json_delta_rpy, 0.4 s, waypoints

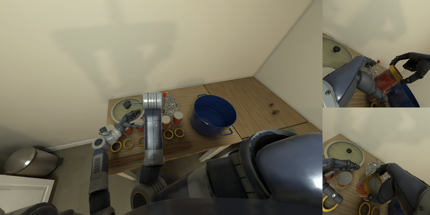R 474 -44 246, 0 0 -100, 99 -12 0, 63, tips 15 9 125, 24 86 125, 6 87 126, -10 43 56, -22 42 51. L 471 31 192, 1 -100 -6, -100 -1 0, 96, tips 15 12 123, 21 -104 125, 4 -106 126, -12 -107 122, -28 -104 102. Base. Camera 106 -16 743, 60 -14 -79, -23 -97 0

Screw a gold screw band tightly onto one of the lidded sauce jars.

{"right": {"position": {"x": -3.3, "y": 0.1, "z": 5.0}, "rotation": {"roll": 0.0, "pitch": 0.1, "yaw": 0.2}, "grip": 0.50, "thumb": {"thumb_x": 1.9, "thumb_y": 34.7, "thumb_z": -6.3}, "index": {"index_x": -2.1, "index_y": -17.1, "index_z": -1.7}, "middle": {"middle_x": -0.2, "middle_y": -18.3, "middle_z": -3.5}, "ring": {"ring_x": -0.3, "ring_y": -0.5, "ring_z": -0.2}, "little": {"little_x": 0.4, "little_y": 0.0, "little_z": -0.1}}, "left": {"position": {"x": 2.7, "y": -72.9, "z": -7.3}, "rotation": {"roll": 0.2, "pitch": 0.0, "yaw": -0.4}, "thumb": {"thumb_x": 0.0, "thumb_y": -0.7, "thumb_z": 0.7}, "index": {"index_x": 0.0, "index_y": -1.5, "index_z": -0.2}, "middle": {"middle_x": -0.1, "middle_y": 0.1, "middle_z": -0.1}, "ring": {"ring_x": 0.1, "ring_y": -0.1, "ring_z": 0.0}, "little": {"little_x": 0.1, "little_y": -0.1, "little_z": 0.0}}, "base": {"forward": 0.1, "left": -0.1, "turn_left": 0.0}}
